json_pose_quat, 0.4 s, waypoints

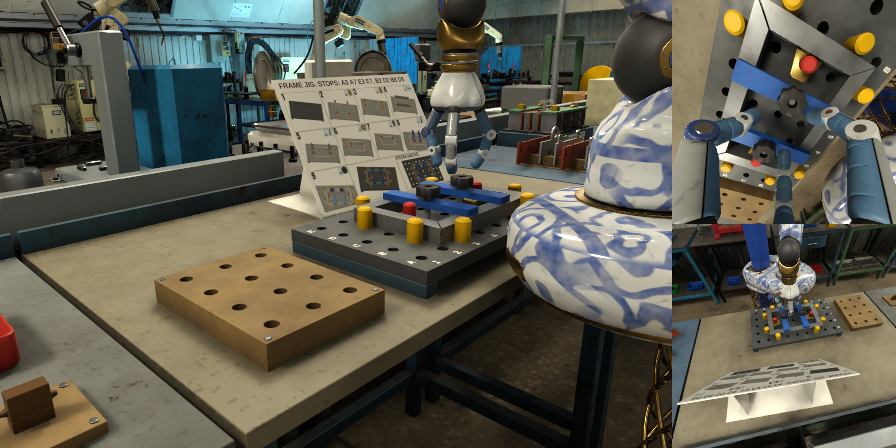R 240 -268 129, 0 0 -100, -66 75 0, 59, tips 0 -37 146, 33 18 146, -32 19 146. Base. Camera 432 638 298, 2 -96 -29, -100 -1 -2
{"arm": {"position": [0.240, -0.268, 0.129], "rotation": [0.001, 0.351, -0.936, 0.001], "gripper": 0.059, "thumb": [0.000, -0.037, 0.146], "index": [0.033, 0.018, 0.146], "middle": [-0.032, 0.019, 0.146]}, "base": [0.000, 0.000, 0.000]}

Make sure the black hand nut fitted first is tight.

{"arm": {"position": [0.285, -0.226, 0.129], "rotation": [0.001, 0.564, -0.826, 0.003]}}
